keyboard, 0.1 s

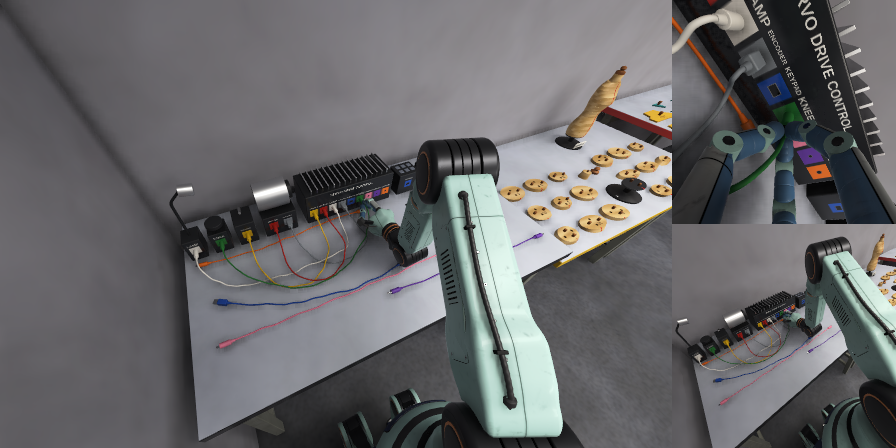R 102 635 654, -41 17 90, 72 -54 43, 2, tips 0 -9 147, 8 5 147, -8 5 147. Base. Camera 681, 0 75 67, 100 0 0

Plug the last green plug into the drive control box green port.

> a1 w1 x2
